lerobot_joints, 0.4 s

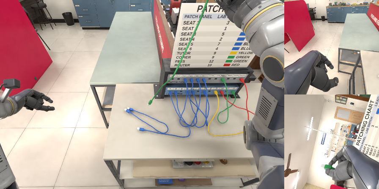R joints 33 65 -26 125 26 -66 135, 489 -153 1475, 53 72 44, 82 -56 -8, 1, tips 17 36 125, 16 59 126, 6 45 63, -10 43 56, -22 42 51. L joints 71 33 -33 114 45 -94 31, 457 370 1063, 28 -45 -85, -85 -53 0, 15, tips 15 -26 124, 15 -68 126, 6 -43 74, -10 -40 66, -21 -39 60. Torso joints 632. Base. Head 0 47. Camera 113 0 1492, 68 0 -73, 0 -100 0
{"right_j1.pos": 33.2, "right_j2.pos": 64.8, "right_j3.pos": -25.8, "right_j4.pos": 124.8, "right_j5.pos": 25.5, "right_j6.pos": -66.1, "right_j7.pos": 135.3, "right_grip.pos": 1, "right_thumb_x.pos": 16.8, "right_thumb_y.pos": 35.6, "right_thumb_z.pos": 125.2, "right_index_x.pos": 15.5, "right_index_y.pos": 59.0, "right_index_z.pos": 126.5, "right_middle_x.pos": 6.5, "right_middle_y.pos": 44.7, "right_middle_z.pos": 62.8, "right_ring_x.pos": -10.3, "right_ring_y.pos": 43.0, "right_ring_z.pos": 55.6, "right_little_x.pos": -21.9, "right_little_y.pos": 42.0, "right_little_z.pos": 50.7, "left_j1.pos": 70.8, "left_j2.pos": 33.4, "left_j3.pos": -33.1, "left_j4.pos": 113.7, "left_j5.pos": 44.7, "left_j6.pos": -94.1, "left_j7.pos": 30.9, "left_grip.pos": 16, "left_thumb_x.pos": 15.3, "left_thumb_y.pos": -25.6, "left_thumb_z.pos": 124.1, "left_index_x.pos": 15.3, "left_index_y.pos": -68.4, "left_index_z.pos": 125.6, "left_middle_x.pos": 6.4, "left_middle_y.pos": -43.2, "left_middle_z.pos": 74.5, "left_ring_x.pos": -9.7, "left_ring_y.pos": -40.0, "left_ring_z.pos": 66.1, "left_little_x.pos": -21.2, "left_little_y.pos": -39.3, "left_little_z.pos": 59.9, "t1.pos": 631.6, "forward.pos": 0.0, "left.pos": 0.0, "turn_left.pos": 0.0, "pan.pos": 0.0, "tilt.pos": 47.0}

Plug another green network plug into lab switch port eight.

{"right_j1.pos": 33.2, "right_j2.pos": 64.4, "right_j3.pos": -26.0, "right_j4.pos": 124.9, "right_j5.pos": 25.3, "right_j6.pos": -65.8, "right_j7.pos": 135.2, "right_grip.pos": 0, "right_thumb_x.pos": 17.9, "right_thumb_y.pos": 50.6, "right_thumb_z.pos": 120.1, "right_index_x.pos": 18.6, "right_index_y.pos": 42.9, "right_index_z.pos": 121.1, "right_middle_x.pos": 6.5, "right_middle_y.pos": 44.8, "right_middle_z.pos": 62.8, "right_ring_x.pos": -10.6, "right_ring_y.pos": 43.3, "right_ring_z.pos": 55.4, "right_little_x.pos": -21.3, "right_little_y.pos": 41.2, "right_little_z.pos": 50.8, "left_j1.pos": 70.8, "left_j2.pos": 33.4, "left_j3.pos": -33.1, "left_j4.pos": 113.7, "left_j5.pos": 44.7, "left_j6.pos": -94.1, "left_j7.pos": 30.9, "left_grip.pos": 16, "left_thumb_x.pos": 15.4, "left_thumb_y.pos": -25.5, "left_thumb_z.pos": 124.1, "left_index_x.pos": 15.1, "left_index_y.pos": -67.7, "left_index_z.pos": 125.6, "left_middle_x.pos": 6.3, "left_middle_y.pos": -43.3, "left_middle_z.pos": 74.6, "left_ring_x.pos": -10.4, "left_ring_y.pos": -40.0, "left_ring_z.pos": 66.1, "left_little_x.pos": -21.0, "left_little_y.pos": -39.3, "left_little_z.pos": 60.1, "t1.pos": 631.6, "forward.pos": 0.0, "left.pos": 0.0, "turn_left.pos": 0.0, "pan.pos": -0.2, "tilt.pos": 46.9}
